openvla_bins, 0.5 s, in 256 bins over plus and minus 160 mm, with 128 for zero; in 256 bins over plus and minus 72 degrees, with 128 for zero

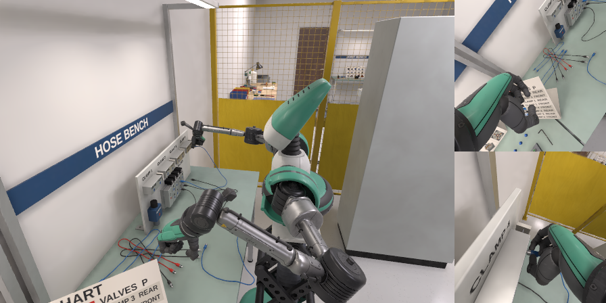R -227 -26 1703, -35 83 44, 28 -36 89, 0, tips 11 37 104, 19 57 108, 6 46 63, -10 43 55, -22 42 51. L -113 264 662, 0 92 40, 81 23 -54, 10, tips 17 -29 107, 18 -65 108, 6 -44 74, -10 -40 66, -21 -39 60. Base. Camera 886, -1 -92 -40

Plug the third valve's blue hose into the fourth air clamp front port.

138 129 126 128 128 128 0 128 128 128 128 128 128 128 128 128 128 128 128 128 128 128 128 128 128 128 128 128 26 128 128 128 128 128 128 128 128 128 128 128 128 128 128 128 128 128 128
